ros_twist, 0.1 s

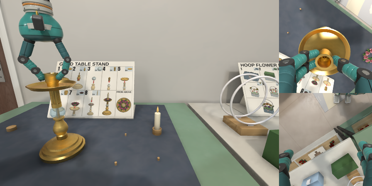R 424 -302 313, 0 0 -100, 0 100 0, 126, tips 0 -75 146, 12 74 147, -12 74 147. L 370 447 249, 0 0 -100, -86 52 0, 24, tips 0 20 145, 12 -20 146, -12 -21 146. Base. Camera 188 48 296, 82 50 -26, 52 -85 0

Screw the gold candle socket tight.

right_twist: {linear: {x: 0.000, y: 0.000, z: 0.000}, angular: {x: 0.00, y: 0.00, z: 0.00}}
right_gripper: {position: 0.126}
right_thumb: {thumb_x: 0.000, thumb_y: 0.000, thumb_z: 0.000}
right_index: {index_x: 0.000, index_y: 0.000, index_z: 0.000}
right_middle: {middle_x: 0.000, middle_y: 0.000, middle_z: 0.000}
left_twist: {linear: {x: -0.008, y: 0.000, z: -0.001}, angular: {x: -0.01, y: 0.03, z: -1.02}}
left_gripper: {position: 0.009}
left_thumb: {thumb_x: 0.000, thumb_y: 0.000, thumb_z: 0.000}
left_index: {index_x: 0.000, index_y: 0.000, index_z: 0.000}
left_middle: {middle_x: 0.000, middle_y: 0.000, middle_z: 0.000}
cmd_vel: {linear: {x: 0.000, y: 0.000}, angular: {z: 0.00}}
